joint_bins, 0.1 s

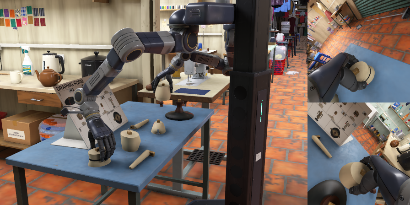R joints 48 52 -88 112 41 -69 22, 443 -63 146, 1 0 -100, 80 60 1, 79, tips 16 1 125, 21 95 126, 4 95 125, -13 92 122, -27 93 108. L joints 88 87 -133 74 -94 83 -17, 185 583 33, 0 0 -100, 99 -12 0, 52, tips 16 -12 125, 21 -79 125, 4 -79 126, -13 -75 121, -28 -74 109. Torso joints 549. Base. Camera -770 1260 520, 68 -70 -24, -72 -70 -1

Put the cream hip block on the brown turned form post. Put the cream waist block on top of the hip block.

141 126 120 144 123 122 133 172 128 128 128 128 128 128 128 128 128 128 128 128 128 128 128 128 128 128 128 128 128 128 99 128 128 128 128 128 128 128 128 128 128 128 128 128 128 128 128 128 128 128
